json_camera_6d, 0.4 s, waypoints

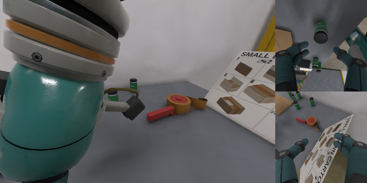R 511 -166 236, -57 43 70, 64 -31 70, 65, tips 0 -42 145, 12 41 147, -12 40 147. L -101 115 105, -35 91 23, 48 38 -79, 63, tips 0 40 145, 12 -40 147, -12 -40 147. Base. Head 0 26. Camera 1070, 0 -90 -44
{"right": {"position": [0.511, -0.166, 0.236], "rotation": [-0.517, -0.850, 0.098, 0.639, -0.308, 0.705], "gripper": 0.065, "thumb": [0.000, -0.042, 0.145], "index": [0.012, 0.041, 0.147], "middle": [-0.012, 0.040, 0.147]}, "left": {"position": [-0.101, 0.115, 0.105], "rotation": [0.804, 0.168, 0.570, 0.479, 0.384, -0.789], "gripper": 0.063, "thumb": [0.000, 0.040, 0.145], "index": [0.012, -0.040, 0.147], "middle": [-0.012, -0.040, 0.147]}, "base": [0.000, 0.000, 0.000], "head": [-0.002, 0.452]}

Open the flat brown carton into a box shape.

{"right": {"position": [0.425, -0.134, 0.248], "rotation": [-0.727, -0.650, -0.219, 0.308, -0.595, 0.742], "gripper": 0.066, "thumb": [0.000, -0.042, 0.145], "index": [0.012, 0.041, 0.147], "middle": [-0.012, 0.041, 0.147]}, "left": {"position": [-0.128, 0.069, 0.113], "rotation": [0.543, -0.052, 0.838, 0.807, 0.307, -0.504], "gripper": 0.066, "thumb": [0.000, 0.042, 0.145], "index": [0.012, -0.041, 0.147], "middle": [-0.012, -0.041, 0.146]}, "base": [0.000, 0.000, 0.000], "head": [-0.001, 0.452]}
